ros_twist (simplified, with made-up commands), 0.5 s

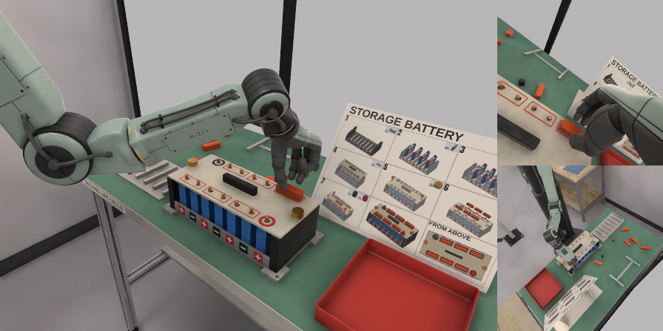R 594 -257 1009, 1 0 -100, 100 7 1, 27, tips 19 33 148, 31 79 150, 9 80 150, -13 49 79. Base. Camera 70 -658 1414, 61 62 -49, 72 -69 2

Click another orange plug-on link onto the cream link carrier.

twist: {linear: {x: 0.000, y: 0.000, z: 0.030}, angular: {x: 0.00, y: 0.00, z: 0.00}}
gripper: {position: 0.028}
thumb: {thumb_x: 0.000, thumb_y: 0.000, thumb_z: 0.000}
index: {index_x: 0.000, index_y: 0.000, index_z: 0.000}
middle: {middle_x: 0.000, middle_y: 0.000, middle_z: 0.000}
ring: {ring_x: 0.000, ring_y: 0.000, ring_z: 0.000}
cmd_vel: {linear: {x: 0.000, y: 0.000}, angular: {z: 0.000}}
